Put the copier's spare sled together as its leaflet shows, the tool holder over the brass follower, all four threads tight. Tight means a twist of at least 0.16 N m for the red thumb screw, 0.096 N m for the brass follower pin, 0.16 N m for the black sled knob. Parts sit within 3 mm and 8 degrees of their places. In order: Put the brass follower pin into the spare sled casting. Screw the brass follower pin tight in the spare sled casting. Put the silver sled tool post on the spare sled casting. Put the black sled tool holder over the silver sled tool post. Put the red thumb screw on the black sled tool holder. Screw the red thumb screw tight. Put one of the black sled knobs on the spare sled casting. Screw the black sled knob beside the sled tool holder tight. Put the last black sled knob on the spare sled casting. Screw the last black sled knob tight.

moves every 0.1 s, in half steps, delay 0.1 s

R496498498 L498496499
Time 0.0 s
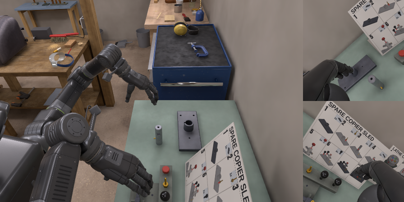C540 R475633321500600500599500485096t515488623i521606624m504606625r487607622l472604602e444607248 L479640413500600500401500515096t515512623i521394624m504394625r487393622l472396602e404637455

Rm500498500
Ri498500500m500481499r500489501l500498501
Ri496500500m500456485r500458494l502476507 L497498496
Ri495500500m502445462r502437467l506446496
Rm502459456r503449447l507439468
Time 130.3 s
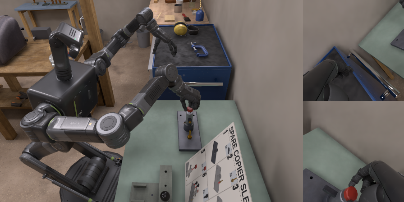C540 R532663424501600500600499494013t513527624i518565625m506545569r490542562l479541555e458632364 L506640517500600500404500528096t515512623i521394624m504394625r487393622l472396602e437637569

Rt503499500i497502500
R498496499t501496500i498505500
Rt500495500
Rt495497500i505503500
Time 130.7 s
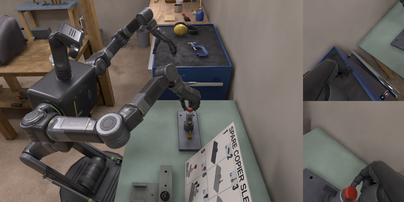C540 R532662424501600500600499494017t517524624i514569625m506545569r490542562l479541555e458632365 L506640517500600500404500528096t515512623i521394624m504394625r487393622l472396602e437637569

Rt487501500i512499500
Rt482506500i516494500
Rt485508500i514492500
Rt495510499i506490499
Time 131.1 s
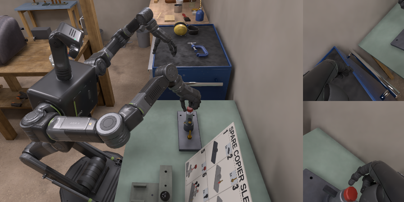C540 R532662424501600500600499494016t502526624i529567626m506545569r490542562l479541555e458632365 L506640517500600500404500528096t515512623i521394624m504394625r487393622l472396602e437637569

Rt506513499i497488498
Rt511515498i491485496
Rt513510500
Rt513509499i493490496
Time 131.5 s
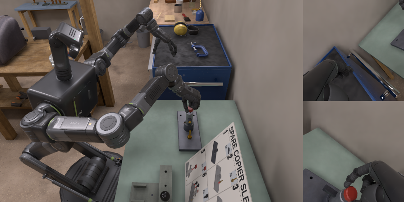C540 R532662424501600500600499494004t500533624i530559625m506545569r490542562l479541555e458632365 L506640517500600500404500528096t515512623i521394624m504394625r487393622l472396602e437637569

hold
Rt514511497i493490495
Rt514512496i493489495
Rt514513496i492488495
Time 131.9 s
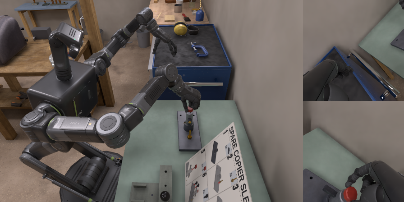C540 R532662424501600500600499494009t504530625i527562625m506545569r490542562l479541555e458632365 L506641517500600500404500528096t515512623i521394624m504394625r487393622l472396602e437637569

Rt514514495i493487495
Rt513516495i494486495
hold
Rt504500499i497501500
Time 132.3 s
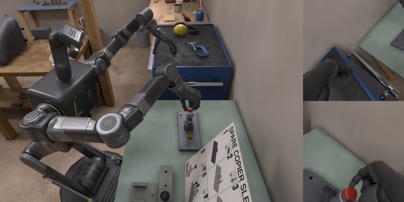C540 R533663424501600500600499494014t515526625i517565625m506545569r490542562l479541555e458632364 L506640517500600500404500528096t515512623i521394624m504394625r487393622l472396602e437637569

Rt501497499i498504500
Rt501496499i499505500
Rt497497500i502504500
Rt490500500i509501500
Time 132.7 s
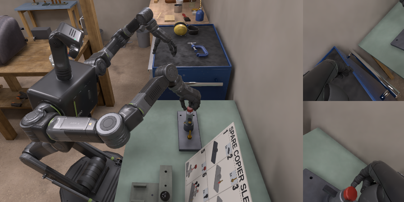C540 R532662424501600500600499494019t517523624i515569625m506545569r490542562l479541555e458632365 L506640517500600500404500528096t515512623i521394624m504394625r487393622l472396602e437637569

Rt483504500i515496500
Rt483508500i516492500
Rt491509500i509491499
Rt502512500i500489499
